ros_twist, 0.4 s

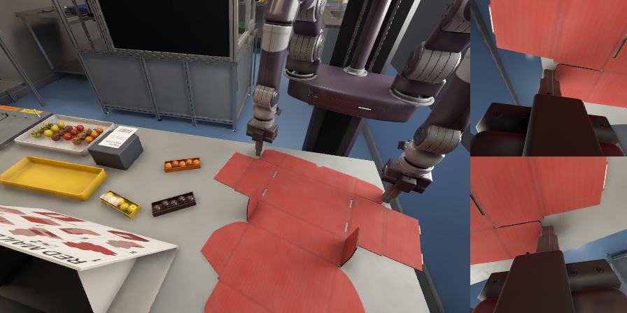R 368 -209 12, -1 0 -100, 0 -100 0, 0. L 370 208 12, -1 0 -100, -1 -100 0, 0. Base. Camera 927 -4 527, -64 -36 -68, -49 87 0

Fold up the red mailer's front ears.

right_twist: {linear: {x: 0.001, y: 0.022, z: 0.090}, angular: {x: 0.00, y: 0.00, z: 0.00}}
right_gripper: {position: 0.000}
left_twist: {linear: {x: -0.001, y: -0.023, z: 0.093}, angular: {x: 0.00, y: 0.00, z: 0.00}}
left_gripper: {position: 0.000}
cmd_vel: {linear: {x: 0.000, y: 0.000}, angular: {z: 0.000}}
